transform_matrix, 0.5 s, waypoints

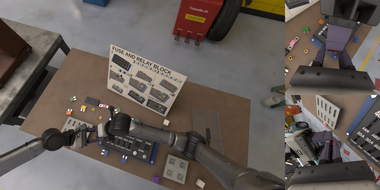R 315 178 994, 0 71 -71, 1 -71 -71, 8. L 315 207 976, 0 -71 -71, -100 0 0, 40. Base. Head -11 69. Camera 215 -11 1660, 36 -7 -93, -20 -98 0
right matrix: 1.000 0.006 0.002 0.315 0.002 -0.707 0.707 0.178 0.006 -0.707 -0.707 0.994; gripper: 0.008
left matrix: -0.003 -1.000 -0.001 0.315 -0.707 0.003 -0.707 0.207 0.707 -0.001 -0.707 0.976; gripper: 0.040
base: 0.000 0.000 0.000
head: -0.197 1.199

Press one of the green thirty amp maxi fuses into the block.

right matrix: 0.994 -0.111 0.007 0.313 -0.094 -0.808 0.582 0.138 -0.059 -0.579 -0.813 0.988; gripper: 0.000
left matrix: 0.043 -0.999 -0.002 0.342 -0.810 -0.034 -0.586 0.203 0.586 0.027 -0.810 0.977
head: -0.198 1.199
